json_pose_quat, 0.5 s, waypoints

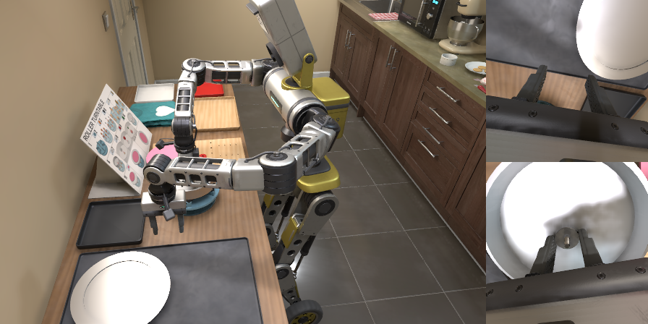R 430 13 101, 0 0 -100, -14 -99 0, 35. L 522 302 164, 1 0 -100, 99 -15 1, 60. Base. Camera 506 1025 921, -21 -77 -60, -96 26 0
{"right": {"position": [0.430, 0.013, 0.101], "rotation": [0.001, 0.997, -0.072, 0.001], "gripper": 0.035}, "left": {"position": [0.522, 0.302, 0.164], "rotation": [0.004, 0.757, 0.653, 0.005], "gripper": 0.060}, "base": [0.000, 0.000, 0.000]}

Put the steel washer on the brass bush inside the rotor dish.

{"right": {"position": [0.430, 0.013, 0.100], "rotation": [0.001, 0.997, -0.073, 0.000], "gripper": 0.050}}
